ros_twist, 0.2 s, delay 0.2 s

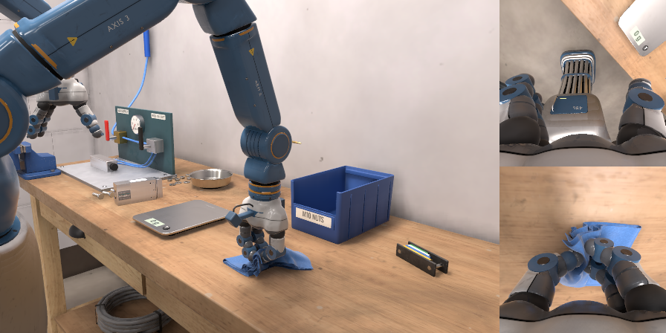R 258 -535 42, 3 3 -100, 73 68 4, 0, tips 0 -10 112, 15 11 115, -15 10 114. L 441 -82 256, 0 0 -100, 0 -100 0, 115, tips 0 72 116, 15 -71 117, -15 -71 117. Camera -481 -541 385, 97 4 -23, 4 -100 0

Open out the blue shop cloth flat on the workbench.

right_twist: {linear: {x: 0.026, y: 0.004, z: 0.098}, angular: {x: 0.00, y: 0.00, z: 0.00}}
right_gripper: {position: 0.000}
right_thumb: {thumb_x: 0.000, thumb_y: 0.000, thumb_z: 0.000}
right_index: {index_x: 0.000, index_y: 0.000, index_z: 0.000}
right_middle: {middle_x: 0.000, middle_y: 0.000, middle_z: 0.000}
left_twist: {linear: {x: 0.000, y: 0.000, z: 0.000}, angular: {x: 0.00, y: 0.00, z: 0.00}}
left_gripper: {position: 0.115}
left_thumb: {thumb_x: 0.000, thumb_y: 0.000, thumb_z: 0.000}
left_index: {index_x: 0.000, index_y: 0.000, index_z: 0.000}
left_middle: {middle_x: 0.000, middle_y: 0.000, middle_z: 0.000}
